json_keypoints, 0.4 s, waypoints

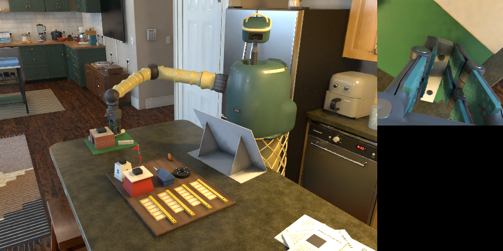R 769 -518 48, -1 1 -100, 11 -99 -1, 18. Base. Camera 1781 1099 797, -67 -65 -36, -70 72 0
{"arm": {"points": [770.6, -519.9, 168.5, 767.2, -499.8, 48.7, 771.3, -537.0, 48.2]}, "base": [0.0, 0.0, 0.000]}

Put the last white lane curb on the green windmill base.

{"arm": {"points": [770.7, -520.3, 159.5, 768.3, -508.8, 39.6, 770.5, -528.7, 39.4]}, "base": [0.1, 0.0, 0.000]}
